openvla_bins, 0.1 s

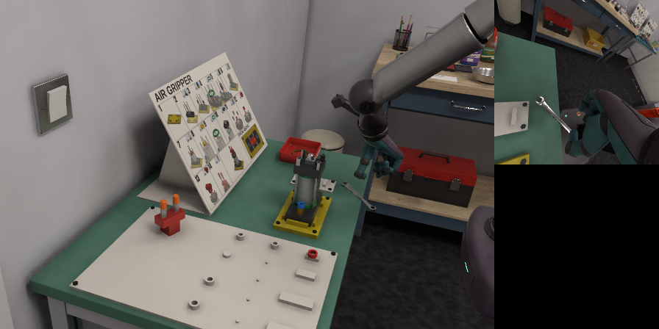R 297 37 1136, -19 92 34, 81 -5 58, 24, tips 17 21 107, 16 75 108, 6 43 74, -10 40 66, -21 39 59. Base. Camera 588, 6 -89 -46

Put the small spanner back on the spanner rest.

125 130 133 131 139 127 47 128 128 128 127 130 128 128 128 128 128 128 128 128 128 128 128 128 128
